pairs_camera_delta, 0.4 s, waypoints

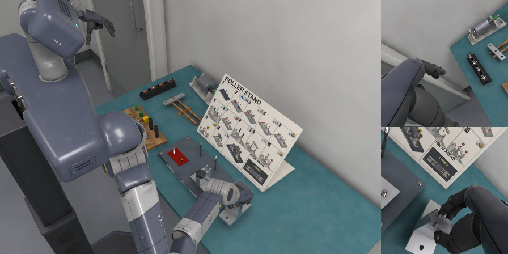R 154 266 1183, 1 70 71, 71 -51 49, 19, tips 15 29 124, 23 63 126, 6 63 125, -10 42 56, -22 42 51. L -385 -380 1441, 0 70 72, -79 44 -42, 96, tips 15 11 123, 23 -104 125, 6 -106 125, -10 -40 66, -22 -39 60. Base. Camera 1130, 0 -70 -71

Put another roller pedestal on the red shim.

R: position x=-61 y=-121 z=-11 rotation rx=+0.6 ry=-18.1 rz=-18.5 grip=-15 thumb thumb_x=+2 thumb_y=+24 thumb_z=-9 index index_x=-2 index_y=-15 index_z=-5 middle middle_x=+0 middle_y=-11 middle_z=-5 ring ring_x=+0 ring_y=+0 ring_z=+0 little little_x=+0 little_y=+0 little_z=+0 | L: position x=+0 y=+0 z=+0 thumb thumb_x=+0 thumb_y=+0 thumb_z=+0 index index_x=+0 index_y=-1 index_z=+0 middle middle_x=+0 middle_y=+0 middle_z=+0 ring ring_x=+0 ring_y=+0 ring_z=+0 little little_x=+0 little_y=+0 little_z=+0 | base forward=+0 left=+0 turn_left=+0.0
